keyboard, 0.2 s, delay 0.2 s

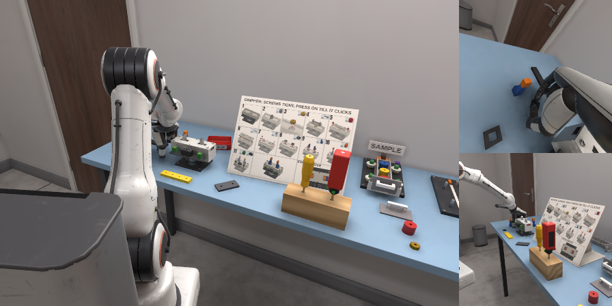R -282 567 1081, -6 100 7, -30 -8 95, 10, tips 25 43 155, 25 84 157, 9 64 89, -15 61 79, -31 59 72. Base. Camera 1391, 1 46 89, 100 -2 0

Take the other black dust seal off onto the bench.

> f1 x10
